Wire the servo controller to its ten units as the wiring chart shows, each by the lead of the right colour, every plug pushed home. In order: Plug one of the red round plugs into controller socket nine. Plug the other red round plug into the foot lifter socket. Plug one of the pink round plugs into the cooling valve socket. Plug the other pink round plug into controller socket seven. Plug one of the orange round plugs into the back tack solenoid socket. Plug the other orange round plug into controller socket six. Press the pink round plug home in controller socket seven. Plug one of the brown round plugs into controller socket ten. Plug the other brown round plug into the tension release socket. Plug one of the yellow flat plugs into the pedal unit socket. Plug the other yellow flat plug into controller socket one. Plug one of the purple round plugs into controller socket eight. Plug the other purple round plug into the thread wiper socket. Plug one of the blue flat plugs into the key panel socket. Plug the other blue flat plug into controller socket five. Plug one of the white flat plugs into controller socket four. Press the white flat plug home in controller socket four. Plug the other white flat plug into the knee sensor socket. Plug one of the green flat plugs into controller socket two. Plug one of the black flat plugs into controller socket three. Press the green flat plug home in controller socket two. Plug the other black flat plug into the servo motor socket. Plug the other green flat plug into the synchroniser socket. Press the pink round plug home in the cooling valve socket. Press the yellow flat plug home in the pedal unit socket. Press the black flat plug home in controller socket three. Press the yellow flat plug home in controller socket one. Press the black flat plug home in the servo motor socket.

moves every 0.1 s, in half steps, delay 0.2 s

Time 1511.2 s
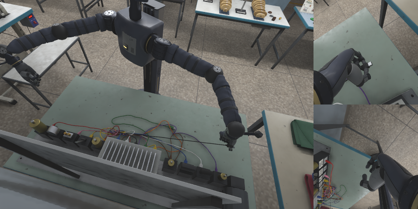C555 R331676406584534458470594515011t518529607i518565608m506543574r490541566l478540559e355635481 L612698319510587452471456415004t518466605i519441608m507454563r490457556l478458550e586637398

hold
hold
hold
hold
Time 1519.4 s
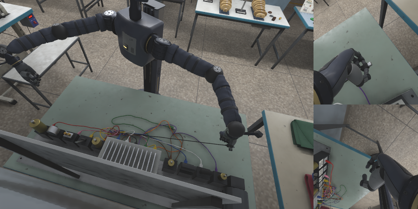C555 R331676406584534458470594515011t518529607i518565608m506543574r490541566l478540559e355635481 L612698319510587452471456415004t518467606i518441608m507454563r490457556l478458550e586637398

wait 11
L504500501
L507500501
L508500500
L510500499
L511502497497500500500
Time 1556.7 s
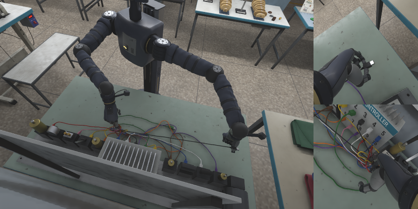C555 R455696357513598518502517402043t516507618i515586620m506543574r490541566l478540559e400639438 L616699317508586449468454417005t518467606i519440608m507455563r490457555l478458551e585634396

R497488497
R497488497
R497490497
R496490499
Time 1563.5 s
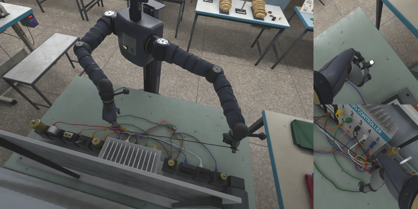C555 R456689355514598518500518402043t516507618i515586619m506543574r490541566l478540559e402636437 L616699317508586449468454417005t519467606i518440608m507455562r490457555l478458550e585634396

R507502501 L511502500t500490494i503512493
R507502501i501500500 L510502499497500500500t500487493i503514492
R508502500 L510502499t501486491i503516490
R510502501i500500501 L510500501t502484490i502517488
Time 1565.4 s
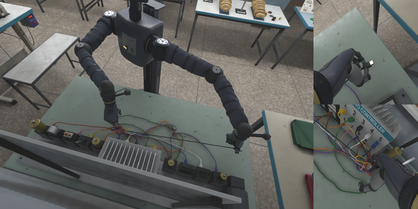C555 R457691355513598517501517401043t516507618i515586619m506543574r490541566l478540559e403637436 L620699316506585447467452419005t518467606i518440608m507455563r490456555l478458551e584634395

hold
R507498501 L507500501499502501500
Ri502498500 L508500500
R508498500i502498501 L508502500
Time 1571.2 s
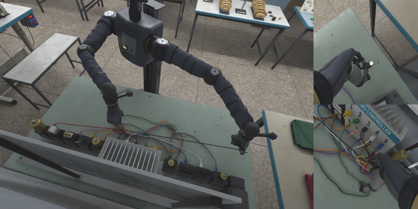C555 R461694354515597518506517402043t516507618i515586620m506543574r490541566l478540559e406639435 L627699314505582443468448421005t516467606i518439608m507455563r490456555l478458551e582634392

R503500503i503499500 L497504503504504499500
R503500503 L497502503504502499500
R504498504500496500500 L496500501
R504498504 L497500500503502500500
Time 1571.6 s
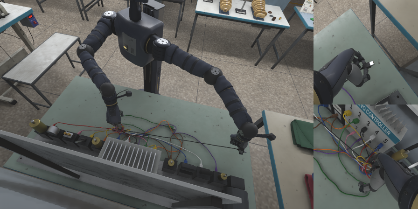C555 R460694354515597518507517402043t516507618i516586620m506543574r490541566l478540559e405639436 L626700314505584445466450421005t516467606i518439608m507455563r490456555l478458551e582634392

R506498503499496499500 Lt504483489
Ri502500499 L501502501
Ri501500499
hold
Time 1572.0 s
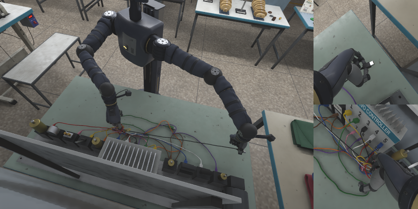C555 R460694354515597518508517402043t516507618i516586620m506543574r490541566l478540559e405639436 L625700314505585447465452420005t518467606i518440608m507455563r490456555l478458551e582634392

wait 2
R504500501
R501500501i501499501 L500500500
R500498503 L499500501
R497498503i501499501 L499500501
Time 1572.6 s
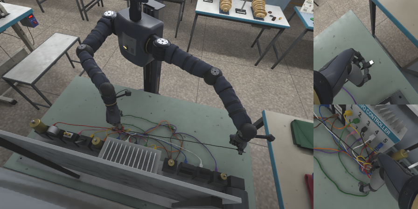C555 R460694354515597518508517402043t516507618i516586619m506543574r490541566l478540559e404639436 L625700314505585447465452420005t518467606i518440608m507455563r490456555l478458551e582634392

R493498504 L499498501
R491498506501500501500 L497498503
R490498504i500499500 L497500503
R489500503 L496500501501500499500
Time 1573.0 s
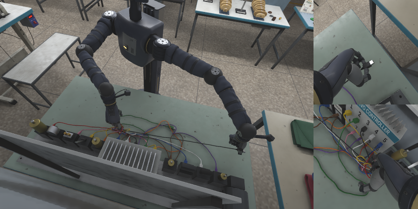C555 R459694355515597518509517402043t516507618i516587620m506543574r490541566l478540559e403639437 L624700314504585447465451420005t518467606i518440608m507455563r490456555l478458551e582634392

R487500504
R489500503i499498499 L494498500
R489500503
R489500503500502500500i499498500 L499500501
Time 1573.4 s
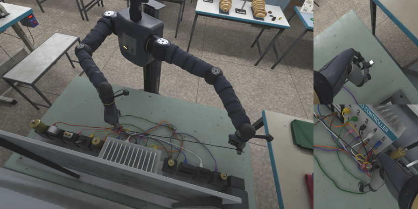C555 R456694355514597518509517402043t516507618i516587620m506543574r490541566l478540559e401639437 L623700314505585447464452420005t518467606i518440608m507455563r490456555l478458551e582634393

R490500504 L499500501t501484490i504517489
R491500503 L496498501t500488492i503514491
R493500501 L496498501t501485491i504516490
R496498501 Lt500490494i502512493m500500499l500499499
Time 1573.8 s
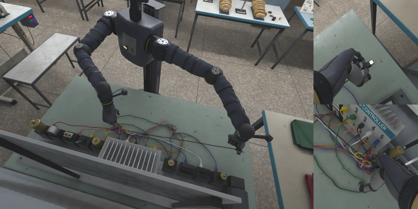C555 R454694356515597518508517402043t516507618i515586619m506543574r490541566l478540559e400639438 L623700315505585447464452420005t518467606i518440608m507455563r490456555l478458551e583634393

Ri499500500 L499500501t500494496i502508496
L499498501
R499500501 L499498501l501500500
Lm500500501
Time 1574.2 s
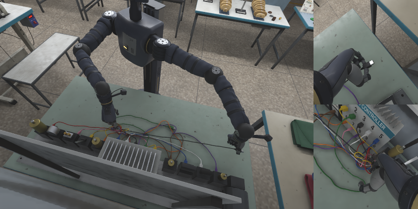C555 R454694356514597518508517402043t516507618i515586619m506543574r490541566l478540559e399639438 L622700315505585447464452420005t518467606i518439608m507455562r490457555l477458550e583634393

Ri501500500
hold
hold
hold
hold
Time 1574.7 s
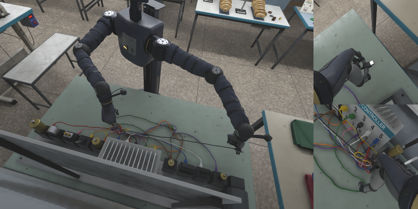C555 R453694356514597518508517402043t516507618i516587620m506543574r490541566l478540559e399639438 L622700315505585447464452420005t518467606i519439608m507455563r490457555l478458550e583634393

L499498501
hold
Ri499499499 L500498500
hold
Ri499499500
hold
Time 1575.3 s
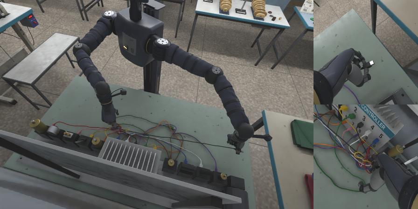C555 R453694356515597518508517402043t516507618i515586619m506543574r490541566l478540559e399639438 L622700315505585447464452420005t518467606i519439608m507455563r490457555l478458550e583634393

hold
hold
Ri500499500
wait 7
Ri501499500
hold
R499498501 L501498501501500499500
R499496501
R500492500
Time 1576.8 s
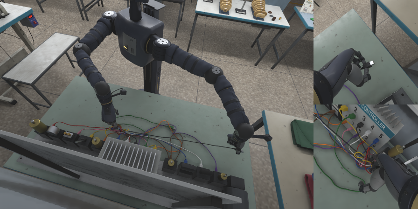C555 R453694356514597518508517402043t516507618i516586619m506543574r490541566l478540559e399639438 L622699315505585447464452420005t518467606i519439608m507455563r490457555l478458550e583634393

R500490500500502500500 L501500499
R500490500i499499500 L503500500
R503488500
R504488501 L504500501
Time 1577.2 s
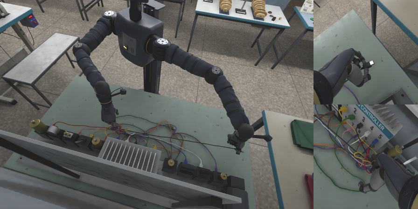C555 R453692356515597518507517402043t516507618i516586619m506543574r490541566l478540559e399638438 L622699314506585448464453419005t518467606i519439608m507455563r490457555l478458550e583634393

R506488500 Lt500492496i501511494
R507490499 Lt501490494i502513492
R508490500500498500500i500499501 Lt502488493i503514491
R510490501 L503500500501502501500t502485492i504516490
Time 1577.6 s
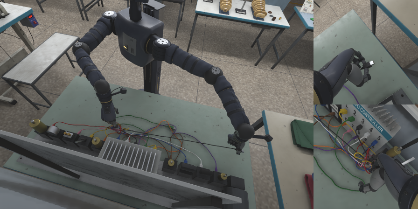C555 R454690355515597518507517402043t516507618i515586619m506543574r490541566l478540559e400637438 L622700315506585448464453419005t518467606i518440608m507455563r490457555l478458550e582634393

R510490499500498500500 Lt502484490i502517488
R511492497500498500500 Lt502483490i502518488
R513492499500496500500
R513494501i502499499
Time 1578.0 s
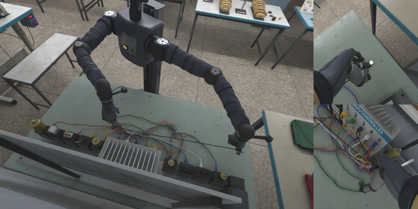C555 R455689355514597519508518402043t516507618i514587620m506543574r490541566l478540559e402636437 L622700314505586448464453419005t518467606i518440608m507455563r490457555l478458550e582634392

R513494501499496499500
R513494499i502498499
R514496500500496497500
R514496500 Lt501486492i503515491
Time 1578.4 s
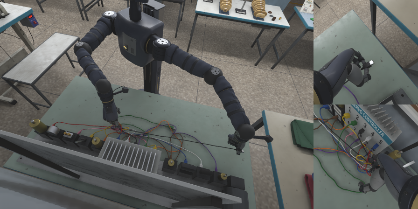C555 R457688355514597519510518402043t516507618i514587619m506543574r490541566l478540559e403636436 L622700314505586448464453419005t518467606i518440608m507455563r490457555l478458550e582634392

R513496501i502499500 Lt500491495i502511494m500500499
Ri503499500 Lt500494496i501508495
hold
hold
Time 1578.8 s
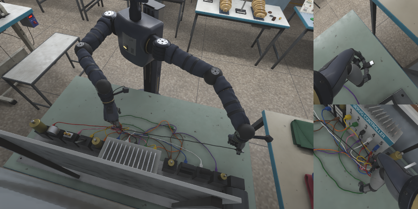C555 R458688354515597520510519402043t516507618i514586619m506543574r490541566l478540559e404636436 L622700314505586448464453419005t518467606i518440608m507455562r490457555l478458550e582634392

hold
hold
L504500501
Ri502500501
L503502503
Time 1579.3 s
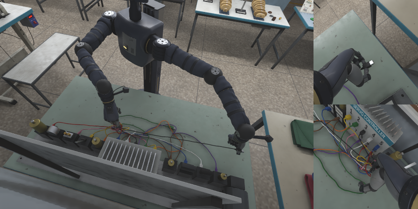C555 R458688354515597520510518402043t516507618i515586619m506543574r490541566l478540559e404636436 L622700314505586448464453419005t518467606i518439607m507455562r490457555l478458550e582634392

hold
Ri503499500
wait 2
R507498501
R504500501497498500500
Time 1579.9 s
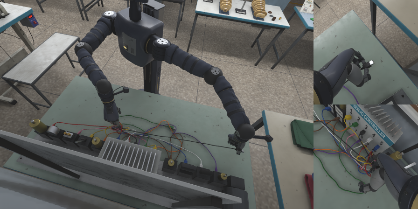C555 R458688354515597520510518402043t516507618i515586620m506543574r490541566l478540559e404636436 L622700315505586448464453419005t518467606i518439607m507455562r490457555l478458550e582634392

R500504503497500500500
R499506504
R496508504499502501500i501500499
R491512503 Lt500492495i502510494m500500501
R489514503499502501500i500500499 Lt500490494i502512493
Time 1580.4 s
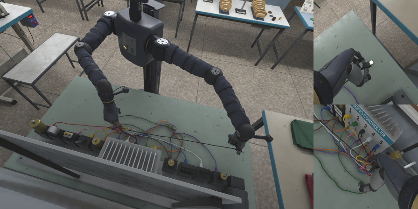C555 R457689355515597519509518402043t516507618i517586620m506543574r490541566l478540559e402637437 L623700315505586448464453419005t518467606i518439607m507455562r490457555l478458550e582634392

R489514503i499500500 Lt501488493i503514492
R490512501 Lt501486492i503516491
R492510500 Lt502484490i504518489
R493506499i499499500 Lt502483489i502518488
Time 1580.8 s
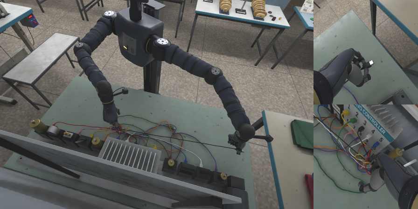C555 R456692355514597518508517402043t516507618i516587619m506543574r490541566l478540559e401638437 L623700315505586448464453419005t518467606i519440607m507455563r490457555l478458550e582634392

R494504500 Lt502480488i503521487
R499502501i499499501
Ri499499501
hold
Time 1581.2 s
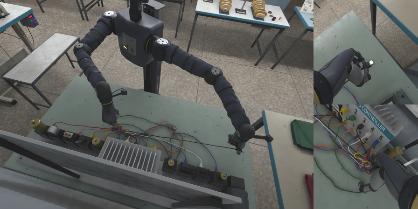C555 R454693355514597518508517402043t516507618i515587619m506543574r490541566l478540559e400639438 L623700315505586448464453419005t518467606i518440608m507455563r490457555l478458550e582634392

hold
Rt500496505i500506506
R499500501t499485506i500515505
R497502503t495483503i501513502 Lt502481488i504519487
